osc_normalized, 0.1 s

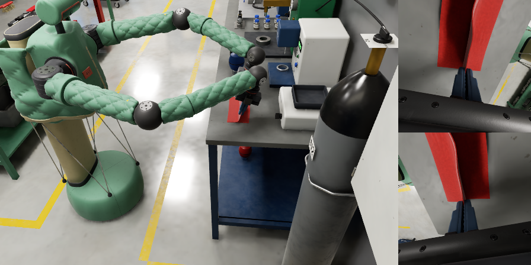R 959 -171 918, -29 0 -96, 96 0 -29, 2. L 957 15 919, -29 0 -96, -96 0 29, 2. Camera 954 -1377 1813, -13 75 -65, 99 13 -5

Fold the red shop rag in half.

[0.036, 0.001, -0.046, -0.005, 0.057, -0.001, 1.00, 0.036, 0.001, -0.048, 0.002, 0.055, -0.001, 1.00]
